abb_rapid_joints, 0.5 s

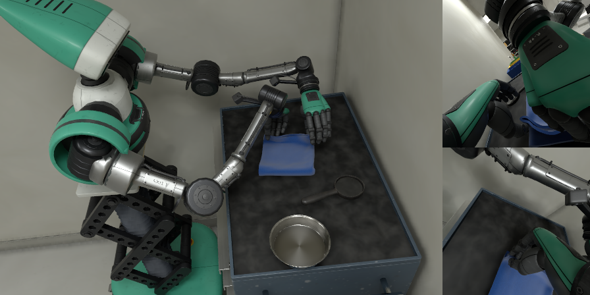R joints 62 17 -50 86 69 -87 -19, 485 24 47, -12 -11 -99, 27 95 -14, 4, tips 15 34 125, 21 51 126, 4 54 126, -13 52 122, -28 55 109. L joints 67 -1 -19 39 77 -83 -73, 608 -38 71, 0 -43 -90, -2 90 -43, 64, tips 15 -7 124, 21 -86 125, 4 -86 125, -12 -87 122, -27 -89 109. Torso joints 313. Camera 398 -898 889, -6 72 -69, 99 -4 -13
T_ROB_R: MoveAbsJ [61.8,16.7,-50.5,86.1,69.3,-87.3,-18.5], vmax, fine, tool0;
T_ROB_R: g_MoveTo 3.6;
T_ROB_R: Set_thumb [15.4,33.9,125.3];
T_ROB_R: Set_index [21.2,50.8,125.8];
T_ROB_R: Set_middle [3.8,54.1,125.7];
T_ROB_R: Set_ring [-12.7,51.9,122.2];
T_ROB_R: Set_little [-28.1,55.4,109.4];
T_ROB_L: MoveAbsJ [66.6,-1.0,-19.4,39.4,77.4,-82.9,-73.4], vmax, fine, tool0;
T_ROB_L: g_MoveTo 64.3;
T_ROB_L: Set_thumb [14.9,-7.0,124.2];
T_ROB_L: Set_index [21.3,-86.0,125.5];
T_ROB_L: Set_middle [4.0,-86.5,125.0];
T_ROB_L: Set_ring [-12.4,-87.0,121.8];
T_ROB_L: Set_little [-27.1,-89.3,109.2];
Set_torso [313.2];

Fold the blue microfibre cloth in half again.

T_ROB_R: MoveAbsJ [61.9,16.3,-50.6,85.6,69.2,-87.1,-18.5], vmax, fine, tool0;
T_ROB_R: g_MoveTo 0.0;
T_ROB_R: Set_thumb [15.7,54.0,120.1];
T_ROB_R: Set_index [20.5,40.3,121.7];
T_ROB_R: Set_middle [4.5,46.0,123.7];
T_ROB_R: Set_ring [-12.7,46.8,121.1];
T_ROB_R: Set_little [-28.0,48.5,109.4];
T_ROB_L: Set_thumb [15.0,-7.0,124.3];
T_ROB_L: Set_index [21.3,-86.2,125.5];
T_ROB_L: Set_middle [4.0,-86.6,125.1];
T_ROB_L: Set_ring [-12.3,-87.2,121.8];
T_ROB_L: Set_little [-27.0,-89.3,109.2];
